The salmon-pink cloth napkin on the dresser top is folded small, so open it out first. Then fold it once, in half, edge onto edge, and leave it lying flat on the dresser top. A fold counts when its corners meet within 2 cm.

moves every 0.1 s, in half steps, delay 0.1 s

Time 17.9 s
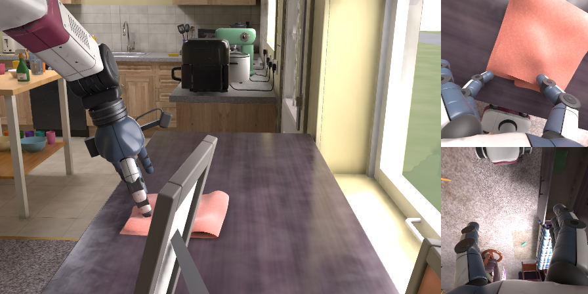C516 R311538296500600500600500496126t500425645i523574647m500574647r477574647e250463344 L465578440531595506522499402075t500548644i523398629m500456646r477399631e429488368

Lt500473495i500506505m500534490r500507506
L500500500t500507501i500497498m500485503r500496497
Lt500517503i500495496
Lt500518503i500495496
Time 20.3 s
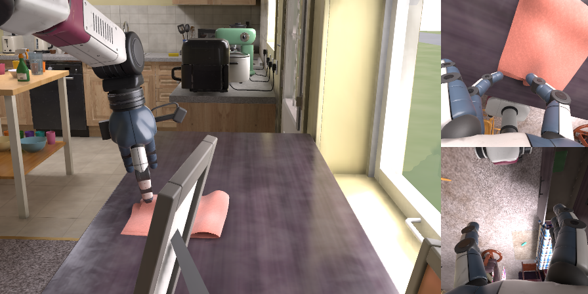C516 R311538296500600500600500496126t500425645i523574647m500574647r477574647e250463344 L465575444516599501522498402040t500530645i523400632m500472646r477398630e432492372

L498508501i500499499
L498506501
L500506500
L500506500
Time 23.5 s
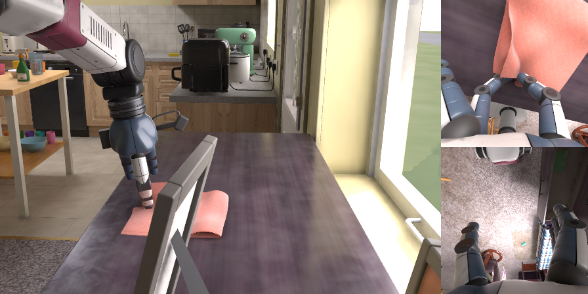C516 R311538296500600500600500496126t500425645i523574647m500574647r477574647e250463344 L466578440516599501522498402005t500513645i523397629m500491647r477397629e431491370

Lt500495500m500507499
Lt500494499
Lt500497499m500505498
Lt500491496i500503503m500513494r500503503
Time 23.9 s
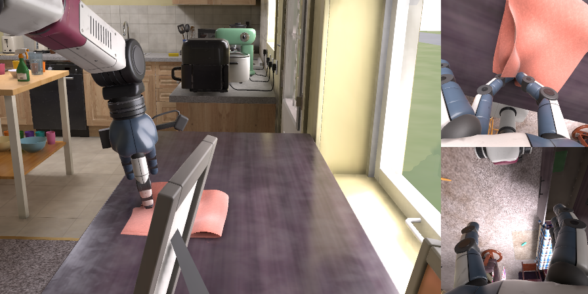C516 R311538296500600500600500496126t500425645i523574647m500574647r477574647e250463344 L466578440516599501522498402001t500511646i523397629m500493648r477397629e431491370

Lt500487494i500506505m500520490r500506505
Lt500485493i500506505m500523488r500506505
Li500506505r500506505
Li500506505r500506505
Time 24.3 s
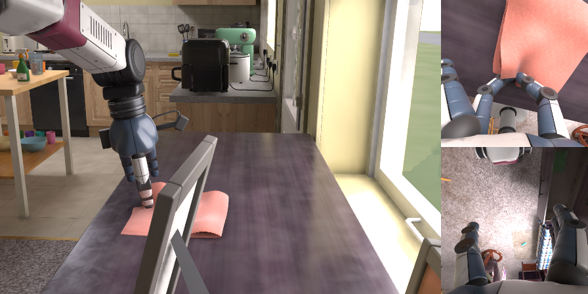C516 R311538296500600500600500496126t500425645i523574647m500574647r477574647e250463344 L466578440516599501522498402000t500510645i523402633m500494647r477402633e431491370

Li500506505r500506505
L500500500i500507505r500507505
L502494499
L503486500
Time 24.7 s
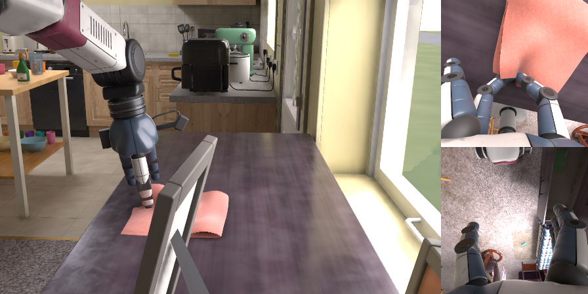C516 R311538296500600500600500496126t500425645i523574647m500574647r477574647e250463344 L466578440516599501522498402000t500510645i523409638m500494647r477408638e431491370

L504472499i500502501r500502501
L507462499i500502501r500502501
L512452498i500502501r500502501
L516444497i500503502r500503502
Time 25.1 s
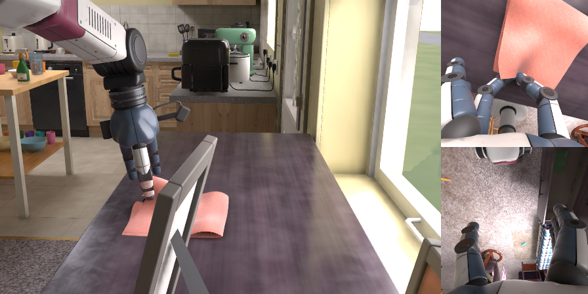C516 R311538296500600500600500496126t500425645i523574647m500574647r477574647e250463344 L467573440516599501522498402000t500510645i523412641m500494647r477413641e430489369

L516448497i500503502r500503502
L513454497
L510466499i500501500r500501500
L509474498
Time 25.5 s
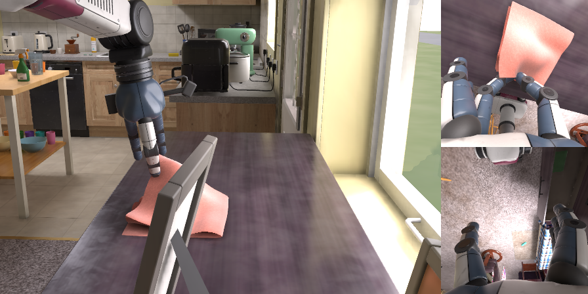C516 R311538296500600500600500496126t500425645i523574647m500574647r477574647e250463344 L470562439516599501522498402000t500510645i523415643m500494647r477415643e429487368

L504486499
L502494499i500503501r500503501
Li500504502r500504502
Li500504502r500504502
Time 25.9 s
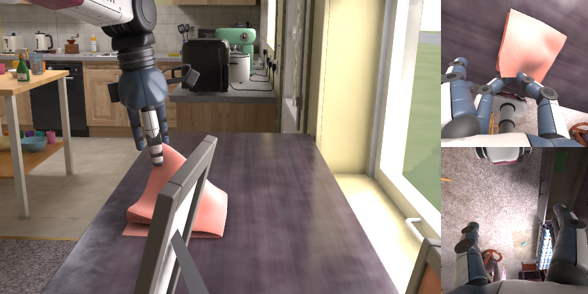C516 R311538296500600500600500496126t500425645i523574647m500574647r477574647e250463344 L471558439516599501522498402000t500510645i523417643m500494647r477417643e428486368

Li500504502r500504502
hold
L500500500
hold
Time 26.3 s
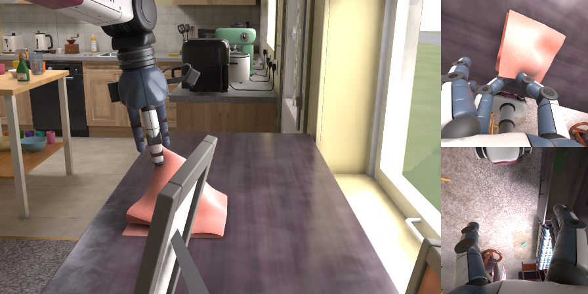C516 R311538296500600500600500496126t500425645i523574647m500574647r477574647e250463344 L471558439516599501522498402000t500510645i523421645m500494648r477421645e428486368

hold
hold
hold
hold
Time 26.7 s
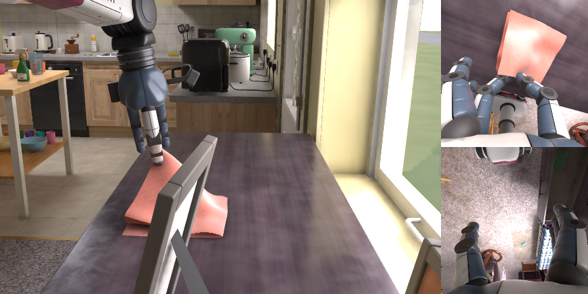C516 R311538296500600500600500496126t500425645i523574647m500574647r477574647e250463344 L471558439516599501522498402000t500509645i523422645m500494648r477422645e428486368

hold
hold
hold
hold
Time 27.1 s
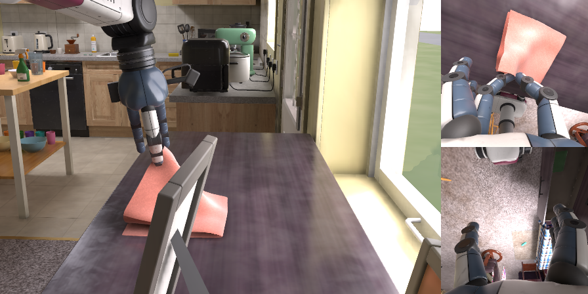C516 R311538296500600500600500496126t500425645i523574647m500574647r477574647e250463344 L471558439516599501522498402000t500509645i523422645m500495647r477422645e428486368

hold
hold
hold
hold
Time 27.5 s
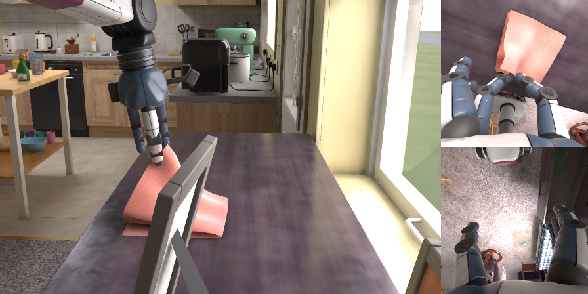C516 R311538296500600500600500496126t500425645i523574647m500574647r477574647e250463344 L471558439516599501522498402000t500509645i523422645m500495647r477422645e428486368

hold
hold
hold
hold
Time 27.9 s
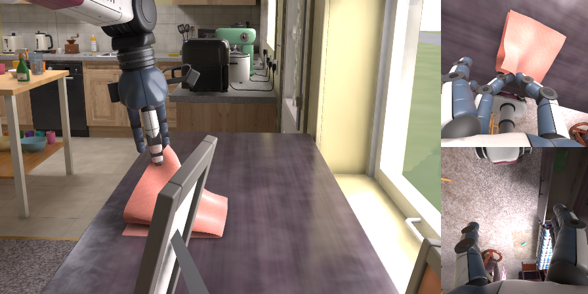C516 R311538296500600500600500496126t500425645i523574647m500574647r477574647e250463344 L471558439516599501522498402000t500509645i523422645m500495647r477422645e428486368

hold
hold
hold
hold
hold
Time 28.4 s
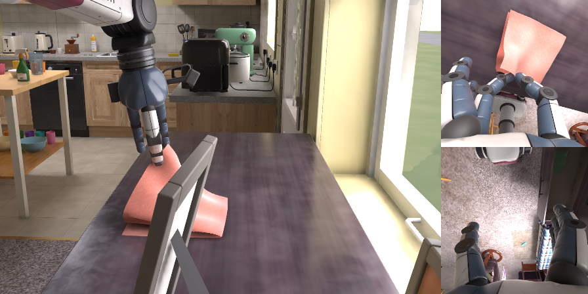C516 R311538296500600500600500496126t500425645i523574647m500574647r477574647e250463344 L471558439516599501522498402000t500509645i523422645m500495647r477422645e428486368

hold
hold
hold
hold
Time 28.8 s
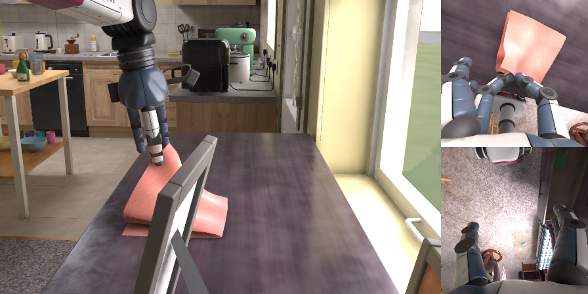C516 R311538296500600500600500496126t500425645i523574647m500574647r477574647e250463344 L471558439516599501522498402000t500509645i523422645m500495647r477422645e428486368

hold
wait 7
L498502501
L489508512
L477514525
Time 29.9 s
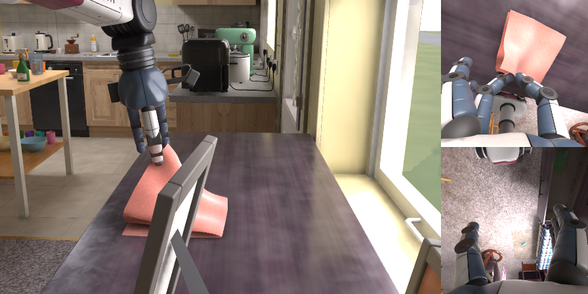C516 R311538296500600500600500496126t500425645i523574647m500574647r477574647e250463344 L471558439516599501522498402000t500509645i523422645m500495647r477422645e428486368

L464522538501500502500e513512518
L456526545501496502500
L464522538500484500500
L478510524497468500500
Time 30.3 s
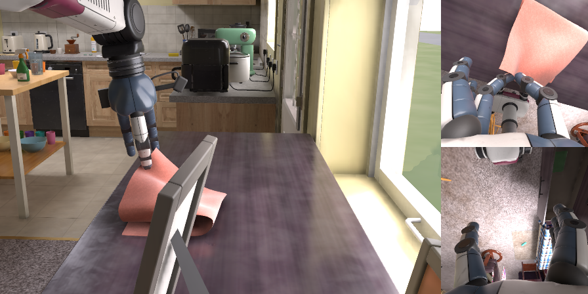C516 R311538296500600500600500496126t500425645i523574647m500574647r477574647e250463344 L465563446516599502523498403000t500509645i523422645m500495647r477422645e430488371

L498496501496458501500
L516484481494452500500
L528476471493450498500
L533474467493448498500
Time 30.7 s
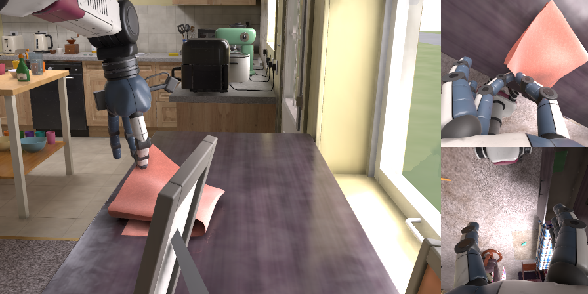C516 R311538296500600500600500496126t500425645i523574647m500574647r477574647e250463344 L463562447515599503549495413000t500509645i523422645m500495647r477422645e431489371

L535476468492448496500
L537480466492450496500
L539482469490450495500e499510483
L541484471489450493500e500512484
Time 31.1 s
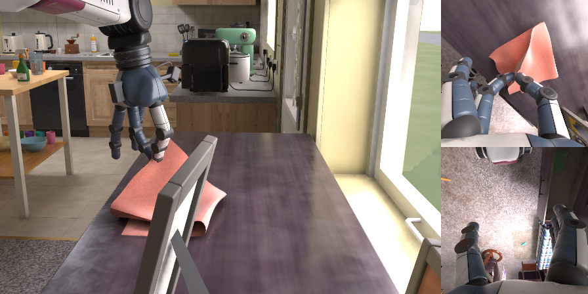C516 R311538296500600500600500496126t500425645i523574647m500574647r477574647e250463344 L471557440516599503577490437000t500509645i523422645m500495647r477422645e429489366

L542488472491450492500
L545490473491450492500
L546492474492450491500
L545494475491452489500
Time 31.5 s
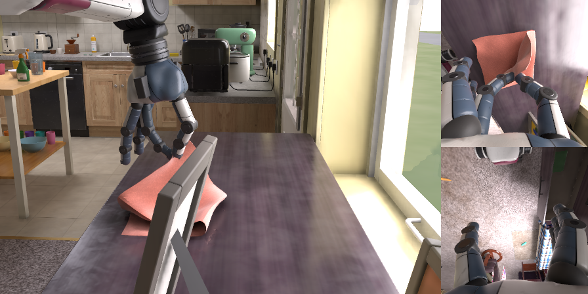C516 R311538296500600500600500496126t500425645i523574647m500574647r477574647e250463344 L480555434520598503594482470000t500509645i523422645m500495647r477422645e429492363

L540496476492458491500
L531496481494464492500
L525496487495472494500
L518496490496480495500
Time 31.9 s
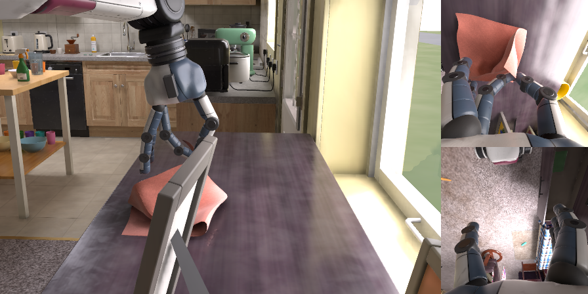C516 R311538296500600500600500496126t500425645i523574647m500574647r477574647e250463344 L488554429524597505597476501000t500509645i523422645m500495648r477422645e429493361

L509500495497490497500
L503500497
hold
L500500500
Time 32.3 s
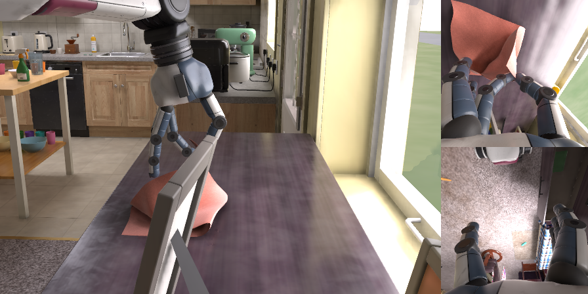C516 R311538296500600500600500496126t500425645i523574647m500574647r477574647e250463344 L491553428526596506596474511000t500508645i523422645m500494648r477422645e429493360

hold
hold
hold
hold
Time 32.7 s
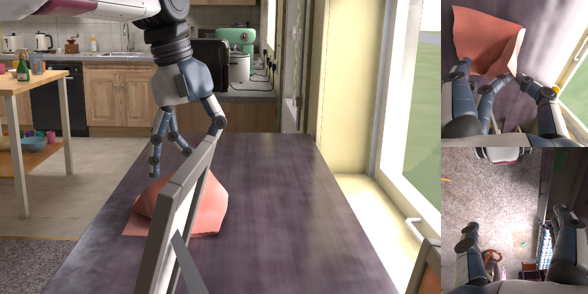C516 R311538296500600500600500496126t500425645i523574647m500574647r477574647e250463344 L491553428526596505596474511000t500508645i523422645m500494648r477422645e429493360

hold
hold
hold
hold
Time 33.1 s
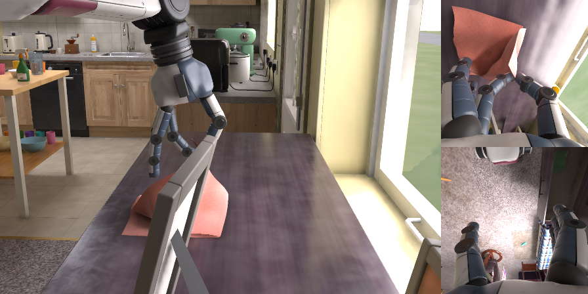C516 R311538296500600500600500496126t500425645i523574647m500574647r477574647e250463344 L491553428526596505596474511000t500508645i523422645m500494648r477422645e429493360

hold
hold
hold
hold
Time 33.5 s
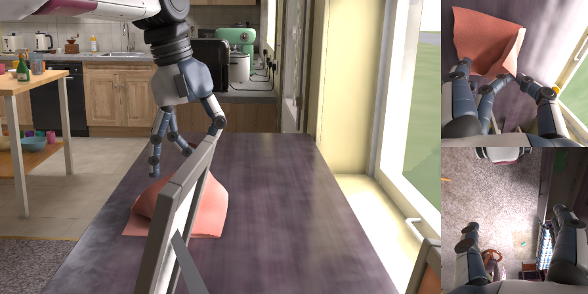C516 R311538296500600500600500496126t500425645i523574647m500574647r477574647e250463344 L491553428526596505596474511000t500508645i523422645m500494648r477422645e429493360

hold
hold
hold
hold
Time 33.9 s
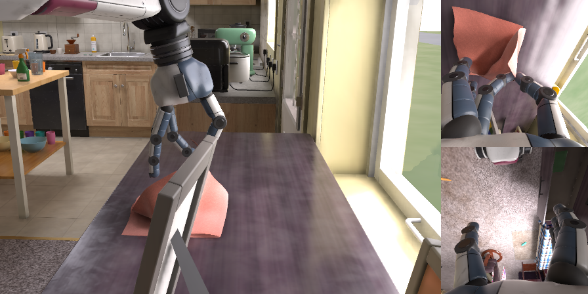C516 R311538296500600500600500496126t500425645i523574647m500574647r477574647e250463344 L491553428526596505596474511000t500508644i523422645m500494648r477422645e429493360

hold
hold
hold
hold
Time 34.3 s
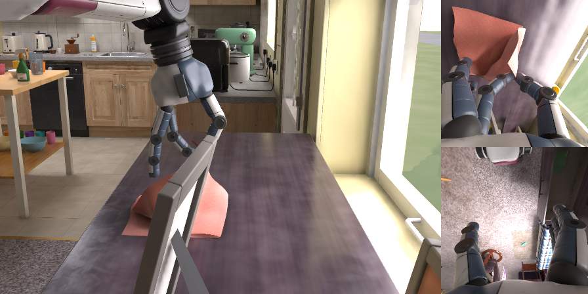C516 R311538296500600500600500496126t500425645i523574647m500574647r477574647e250463344 L491553428526596505596474511000t500508644i523422645m500494648r477422645e429493360

hold
hold
hold
hold
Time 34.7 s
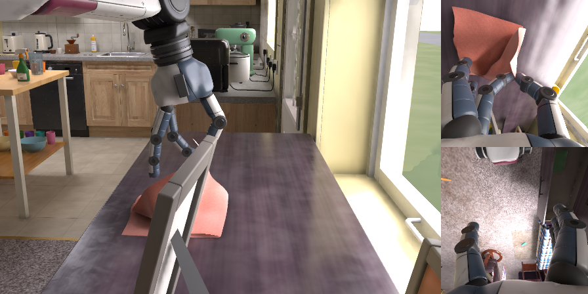C516 R311538296500600500600500496126t500425645i523574647m500574647r477574647e250463344 L491553428526596505596474511000t500508644i523422645m500494648r477422645e429493360

hold
hold
hold
hold
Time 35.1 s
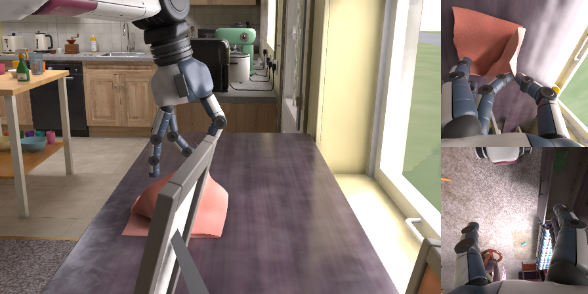C516 R311538296500600500600500496126t500425645i523574647m500574647r477574647e250463344 L491553428526596505596474511000t500508644i523422645m500494648r477422645e429493360

hold
hold
hold
hold
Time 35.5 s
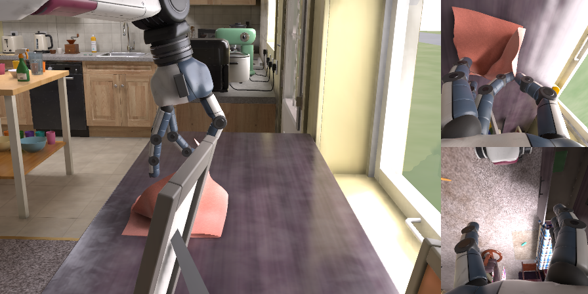C516 R311538296500600500600500496126t500425645i523574647m500574647r477574647e250463344 L491553428526596505596474511000t500508644i523422645m500494648r477422645e429493360

hold
hold
hold
hold
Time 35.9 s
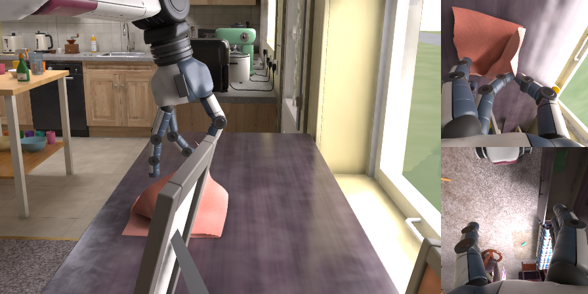C516 R311538296500600500600500496126t500425645i523574647m500574647r477574647e250463344 L491553428526596505596474511000t500508644i523422645m500494648r477422645e429493360

hold
hold
hold
hold
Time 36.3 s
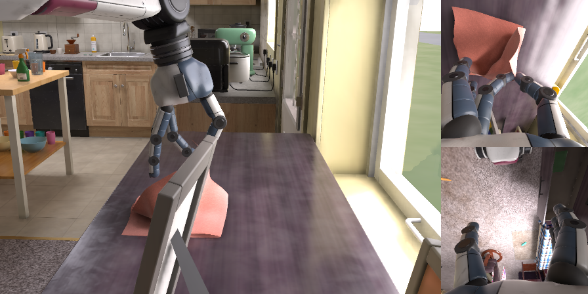C516 R311538296500600500600500496126t500425645i523574647m500574647r477574647e250463344 L491553428526596505596474511000t500508644i523422645m500494648r477422645e429493360

hold
hold
hold
hold
hold
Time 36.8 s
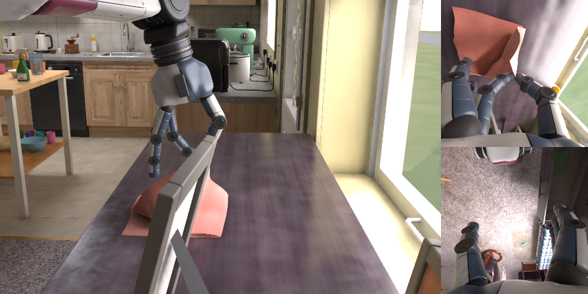C516 R311538296500600500600500496126t500425645i523574647m500574647r477574647e250463344 L491553428526596505596474511000t500508644i523422645m500494648r477422645e429493360

hold
hold
hold
hold
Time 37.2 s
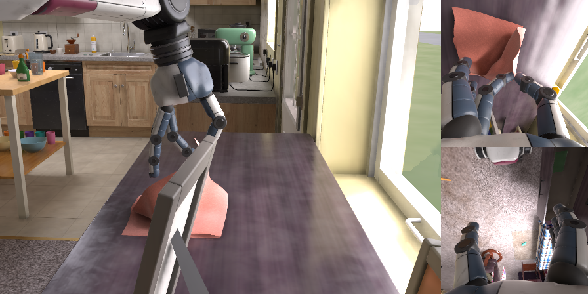C516 R311538296500600500600500496126t500425645i523574647m500574647r477574647e250463344 L491553428526596505596474511000t500508644i523422645m500494648r477422645e429493360

hold
hold
hold
hold
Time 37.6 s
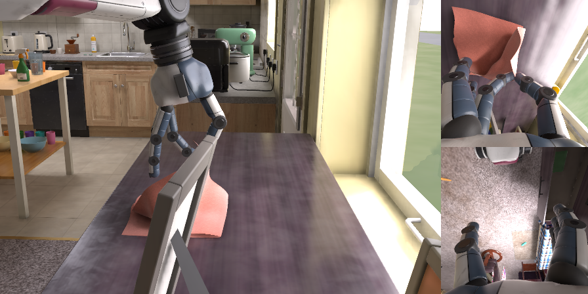C516 R311538296500600500600500496126t500425645i523574647m500574647r477574647e250463344 L491553428526596505596474511000t500508644i523422645m500494648r477422645e429493360

hold
hold
hold
hold
hold
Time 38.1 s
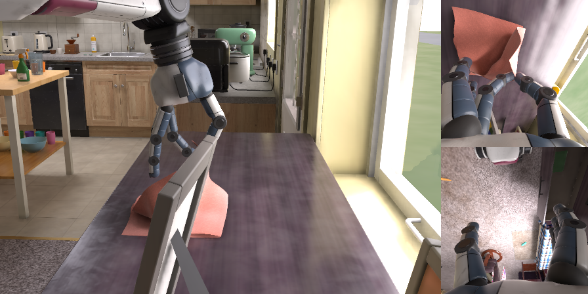C516 R311538296500600500600500496126t500425645i523574647m500574647r477574647e250463344 L491553428526596505596474511000t500508644i523422645m500494648r477422645e429493360

hold
hold
hold
hold
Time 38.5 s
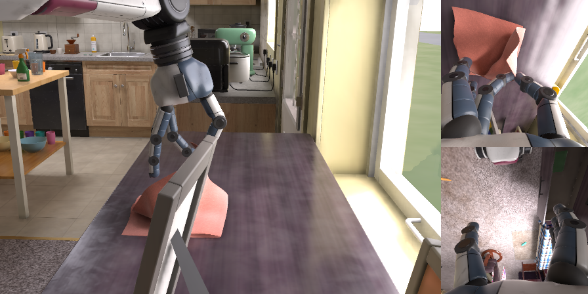C516 R311538296500600500600500496126t500425645i523574647m500574647r477574647e250463344 L491553428526596505596474511000t500508644i523422645m500494648r477422645e429493360

hold
hold
hold
hold
hold
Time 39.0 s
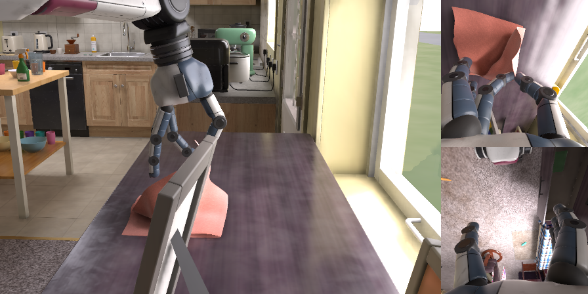C516 R311538296500600500600500496126t500425645i523574647m500574647r477574647e250463344 L491553428526596505596474511000t500508644i523422645m500494648r477422645e429493360

hold
hold
hold
hold
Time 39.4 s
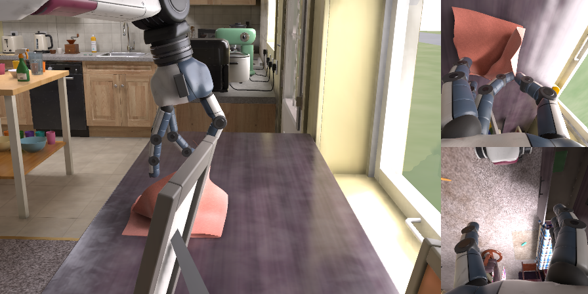C516 R311538296500600500600500496126t500425645i523574647m500574647r477574647e250463344 L491553428526596505596474511000t500508644i523422645m500494648r477422645e429493360

hold
hold
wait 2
L517498489500496500500
L533498477499494498500
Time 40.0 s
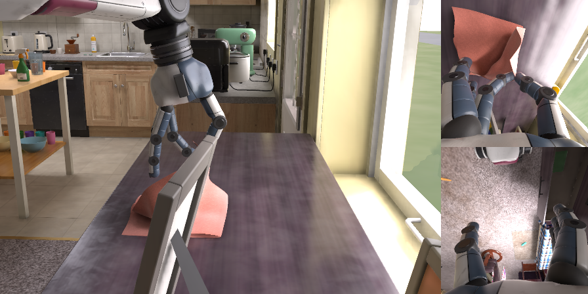C516 R311538296500600500600500496126t500425645i523574647m500574647r477574647e250463344 L491553428526596506596474511000t500508644i523422645m500494648r477422645e429493360

L551498467497494497500e507516499
L563500466499492496500
L570502472499490493500
L573504481499490490500
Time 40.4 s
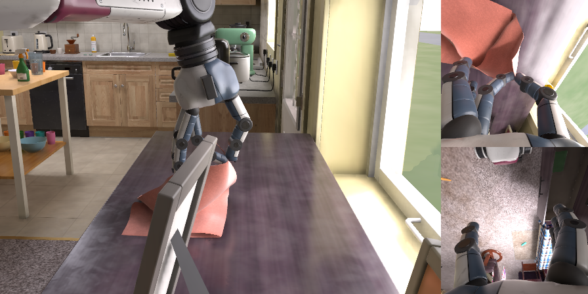C516 R311538296500600500600500496126t500425645i523574647m500574647r477574647e250463344 L502553421527596506595472517000t500508644i523422645m500494648r477422645e430496360

L574506492498492486500
L577510501500494484500
L576514506501494483500
L576516512501494483500
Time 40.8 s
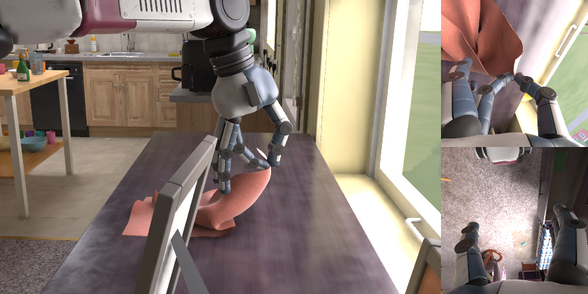C516 R311538296500600500600500496126t500425645i523574647m500574647r477574647e250463344 L518554420535593508591464522000t500508644i523422645m500494648r477422645e434500366

L574518516499494483500
L572520520500494484500
L562520521501496486500
L550520518501496489500
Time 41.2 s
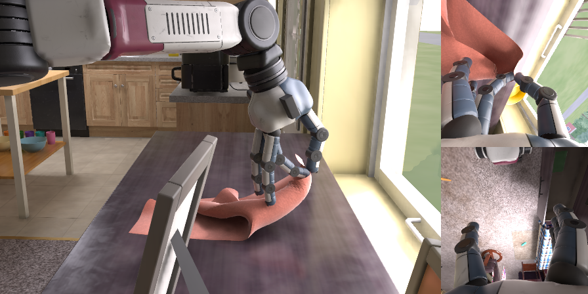C516 R311538296500600500600500496126t500425645i523574647m500574647r477574647e250463344 L534558423544589510586455526000t500508644i523422645m500494648r477422645e439507375

L536514514501498492500
L526510512499498493500
L515506508
hold
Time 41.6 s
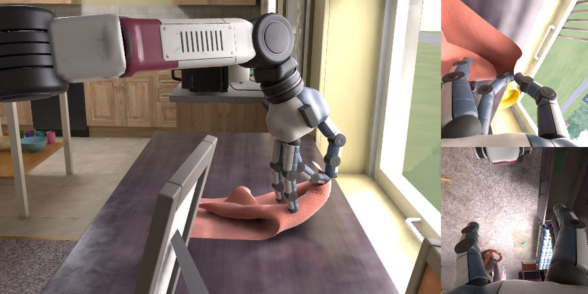C516 R311538296500600500600500496126t500425645i523574647m500574647r477574647e250463344 L541561426548587511583451528000t500508644i523422645m500494648r477422645e442513383

hold
hold
hold
L502504506502504499500
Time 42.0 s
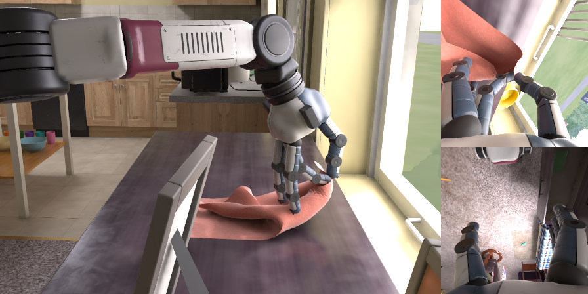C516 R311538296500600500600500496126t500425645i523574647m500574647r477574647e250463344 L541561426549587511582450528000t500508644i523422645m500494648r477422645e442513383

L508508512504508499500
L511514519506510500500
L512516524506512500500
L511514522506510498500
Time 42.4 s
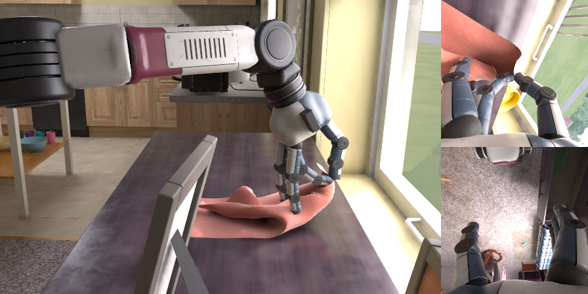C516 R311538296500600500600500496126t500425645i523574647m500574647r477574647e250463344 L542563429549586511584450521000t500508644i523422645m500494648r477422645e442515386

L510512518506508498500
L508508512504508499500
L505508509502506499500
hold
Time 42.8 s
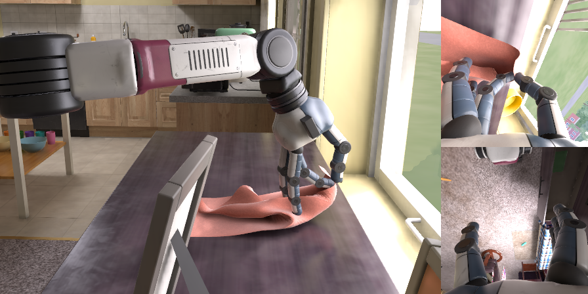C516 R311538296500600500600500496126t500425645i523574647m500574647r477574647e250463344 L544566432550586510585449514000t500508644i523422645m500494648r477422645e443519391

hold
hold
hold
L501500502
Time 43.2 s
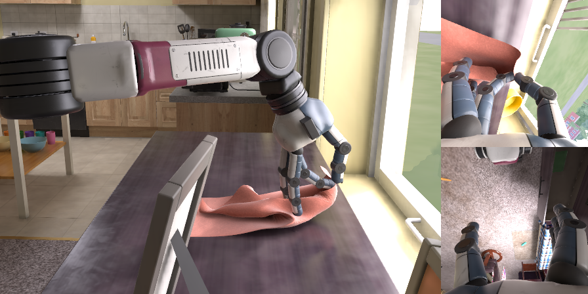C516 R311538296500600500600500496126t500425645i523574647m500574647r477574647e250463344 L544566432551585510584448514000t500508644i523422645m500494648r477422645e443520392

Lt500495497i500494497m500513492r500494497
Lt500508500i500486492m500495497r500484490
Lt500518501i500477485m500483499r500482489
Lt500519501m500482499
